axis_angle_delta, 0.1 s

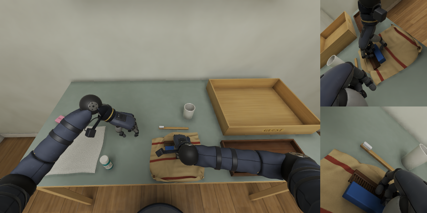R 424 -83 8, 0 0 -100, 100 2 0, 22, tips 16 21 106, 17 73 108, 6 43 74, -10 41 65, -22 39 59. L 443 138 117, 0 -2 -100, -2 100 -2, 22, tips 15 -21 125, 15 -73 126, 7 -44 74, -10 -40 66, -21 -39 60. Base. Head 0 49. Camera 128 0 674, 66 0 -75, 0 -100 0

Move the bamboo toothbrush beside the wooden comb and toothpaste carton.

right position: 0.1 0.0 1.0; gripper: 2.2; thumb: -0.1 0.0 0.0; index: 0.0 0.1 0.0; middle: 0.0 0.0 0.0; ring: 0.0 -0.1 0.1; little: 0.0 0.0 0.0
left gripper: 2.2; thumb: 0.0 0.0 0.0; index: 0.0 0.0 0.0; middle: 0.0 0.0 -0.1; ring: 0.0 0.0 -0.1; little: 0.0 0.0 0.0
base: 0.0 0.0 0.0
